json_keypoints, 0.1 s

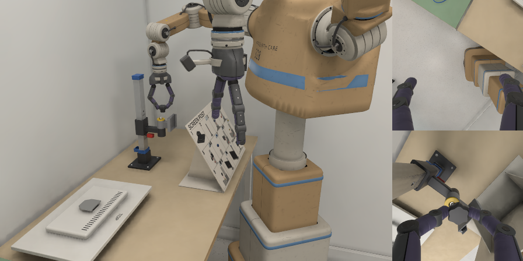R 368 -430 1041, 0 0 -100, -100 -6 0, 25, tips 0 -20 145, 0 22 146. L 351 347 1225, 0 0 -100, 0 -100 0, 126, tips 0 75 146, 0 -74 147. Base. Camera 558 925 1447, -23 -91 -36, -97 25 -3
{"right": {"points": [368.6, -430.3, 1161.2, 391.1, -428.8, 1041.1, 345.8, -431.5, 1041.2], "thumb": [0.0, -19.8, 144.8], "index": [0.0, 22.2, 145.6]}, "left": {"points": [351.2, 347.3, 1345.1, 351.0, 274.3, 1225.1, 351.0, 420.4, 1225.2], "thumb": [0.0, 74.6, 146.0], "index": [0.0, -74.1, 146.5]}, "base": [0.0, 0.0, 0.000]}

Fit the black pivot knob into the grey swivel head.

{"right": {"points": [375.9, -421.5, 1160.6, 390.7, -419.6, 1040.6, 360.4, -423.0, 1040.7], "thumb": [0.0, 10.2, 129.8], "index": [0.0, -21.8, 119.6]}, "left": {"points": [350.9, 347.5, 1345.2, 350.7, 274.3, 1225.3, 350.7, 420.4, 1225.1]}, "base": [-0.1, -0.2, 0.000]}
